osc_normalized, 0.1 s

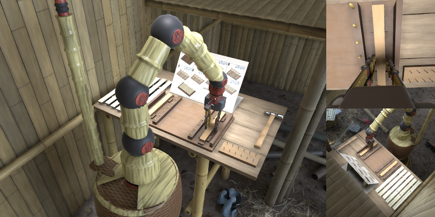R 453 -138 828, -1 0 -100, -1 -100 0, 29. Base. Camera -522 -485 1713, 66 44 -61, 54 -84 -2

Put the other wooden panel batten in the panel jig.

[0.000, -0.002, 0.003, 0.000, 0.000, 0.000, 0.33, 0.000, 0.000, 0.000]
